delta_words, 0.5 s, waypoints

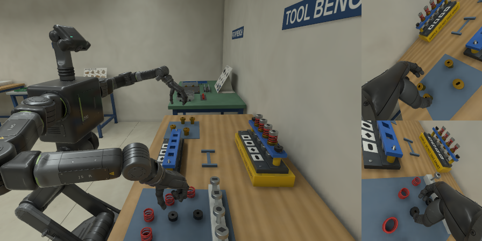R -46 453 498, 0 100 0, 79 0 62, 43, tips 15 18 125, 23 76 126, 6 76 125, -9 40 66, -21 39 60. L -32 341 1260, 0 100 0, -94 1 35, 66, tips 15 -6 124, 24 -87 126, 6 -88 126, -10 -40 66, -21 -39 60. Base. Camera 1359, -1 35 94, 100 4 0

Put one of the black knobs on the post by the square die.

R right 1 down 8 near 12 ccw 2 open 1t500499500m500500500l500500500 L right 1 up 4 away 17 cw 1 open 1t500501500i500500500m500500500l501500499 B500500500
